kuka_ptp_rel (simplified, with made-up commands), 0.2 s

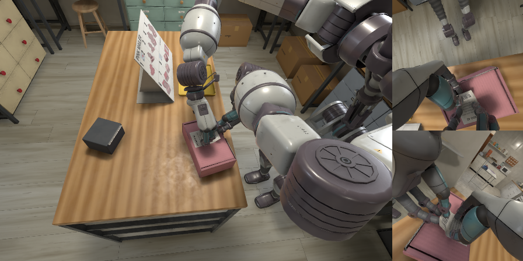R joints 124 51 -118 115 -65 38 133, 579 -96 915, 0 1 -100, -4 100 1, 33, tips 25 31 153, 30 84 155, 6 84 154. L joints 121 11 -110 122 -106 76 126, 512 -104 921, 74 12 -66, 64 16 75, 6, tips 20 -40 153, 30 -66 155, 6 -67 156. Torso joints 459. Base. Camera 774 295 1574, -21 -52 -83, -96 29 6

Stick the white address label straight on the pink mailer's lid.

R: PTP_REL {A1 -0.06, A2 -0.02, A3 0.04, A4 -0.10, A5 0.09, A6 0.04, A7 -0.10}
R: GRIP(37.3)
R: SET_thumb({thumb_x -1.5, thumb_y 0.0, thumb_z 0.3})
L: GRIP(4.7)
